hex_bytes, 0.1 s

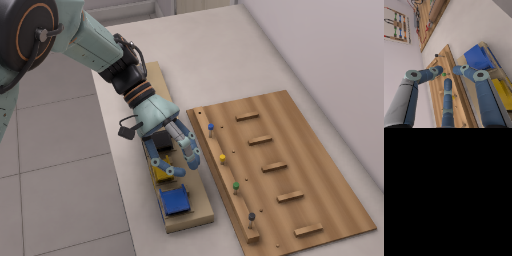R -7 670 536, 57 57 -58, -31 81 49, 24, tips 0 -20 147, 17 10 146, -17 10 147. Base. Camera 794, 0 73 69, 100 0 0

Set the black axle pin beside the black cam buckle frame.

80A79185C76B8CC8C2D52800800800800800800800800800800800800
